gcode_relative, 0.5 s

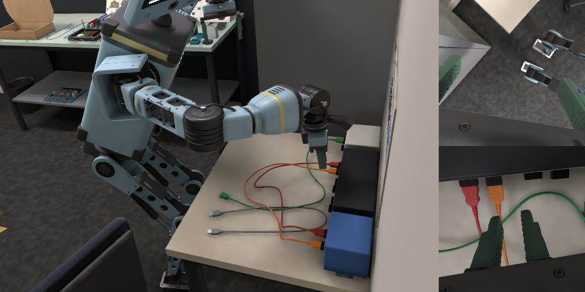R 613 -333 86, 15 -2 -99, -13 -99 0, 22. L 309 96 322, 9 -32 -94, -97 -26 0, 110. Base. Camera 483 -1288 819, -14 81 -56, 99 9 -11

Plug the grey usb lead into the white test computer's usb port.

T1 G91 G1 X-66.1 Y-24.7 Z8.4 A0.0 B0.1 C37.0 S22.0
